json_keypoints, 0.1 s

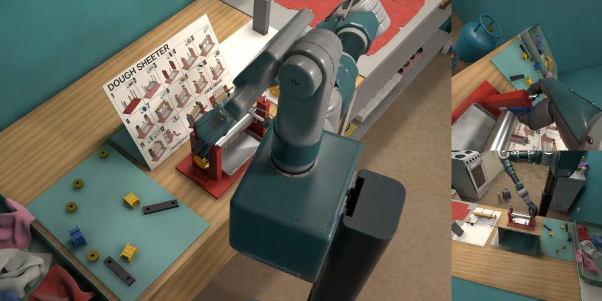R 350 -277 140, 35 -8 -93, 27 96 2, 23, tips 16 27 124, 24 64 125, 6 65 126, -10 43 56, -22 42 51. Base. Camera -39 460 1220, 25 -55 -80, -91 -41 0
{"arm": {"points": [308.7, -268.1, 251.9, 344.6, -297.7, 139.3, 356.3, -256.7, 140.3], "thumb": [15.6, 27.1, 124.2], "index": [24.2, 64.5, 125.3], "middle": [6.0, 64.8, 125.5], "ring": [-9.9, 42.9, 55.5], "little": [-21.8, 41.7, 50.6]}, "base": [0.0, 0.0, 0.000]}

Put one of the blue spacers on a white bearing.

{"arm": {"points": [308.5, -268.4, 251.9, 344.4, -298.2, 139.2, 356.1, -257.0, 140.2], "thumb": [15.6, 26.1, 124.2], "index": [25.0, 65.1, 125.4], "middle": [6.0, 65.4, 126.1], "ring": [-10.0, 43.1, 55.2], "little": [-21.1, 40.9, 51.4]}, "base": [0.0, -0.2, 0.000]}
